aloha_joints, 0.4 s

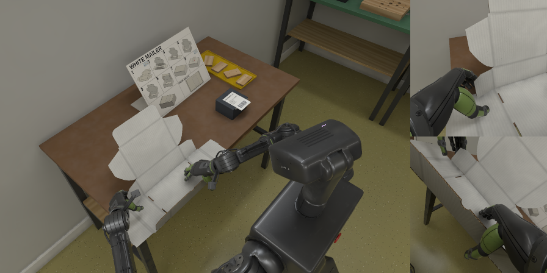R joints 51 33 -72 118 26 -80 60, 442 -51 875, 3 1 -100, 96 29 3, 96, tips 16 -8 123, 21 106 124, 4 106 125, -13 107 122, -28 104 102. L joints 38 47 -39 94 65 -51 39, 557 191 910, 0 -56 -83, -100 1 0, 60, tips 15 -10 124, 21 -85 125, 4 -84 126, -12 -85 122, -27 -87 109. Torso joints 437. Base. Camera -44 455 1984, 44 -49 -76, -75 -66 0
[0.669, 0.815, -0.684, 1.646, 1.129, -0.893, 0.676, 0.63, 0.015, -0.010, 0.124, 0.021, -0.085, 0.125, 0.004, -0.084, 0.126, -0.012, -0.085, 0.122, -0.027, -0.087, 0.109, 0.898, 0.581, -1.262, 2.057, 0.455, -1.389, 1.047, 1.00, 0.016, -0.008, 0.123, 0.021, 0.106, 0.124, 0.004, 0.106, 0.125, -0.013, 0.107, 0.122, -0.028, 0.104, 0.102, 0.437, 0.000, 0.000, 0.000]

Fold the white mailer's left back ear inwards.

[0.784, 0.715, -0.808, 1.857, 0.787, -1.200, 0.951, 0.62, 0.015, -0.009, 0.124, 0.021, -0.084, 0.126, 0.004, -0.084, 0.126, -0.012, -0.084, 0.122, -0.027, -0.087, 0.109, 0.899, 0.573, -1.265, 2.016, 0.510, -1.382, 1.022, 1.00, 0.015, -0.008, 0.123, 0.021, 0.105, 0.124, 0.005, 0.108, 0.127, -0.013, 0.107, 0.122, -0.028, 0.104, 0.102, 0.437, 0.000, 0.000, -0.001]
